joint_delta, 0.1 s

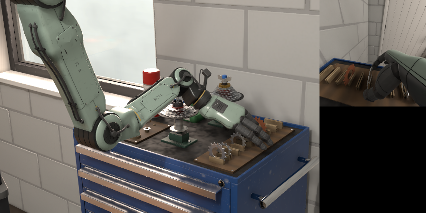R joints -23 14 89 -44 -78 106, 690 100 42, 53 11 -84, 30 -95 6, 100, tips 18 9 148, 27 95 150, 5 161 140, -19 155 133. Torso joints 820. Base. Camera -190 -1109 656, 42 85 -33, 89 -46 -5

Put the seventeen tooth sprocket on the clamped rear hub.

R500501506501495495485t501505500i501494499m500499500r500499500 B500500500
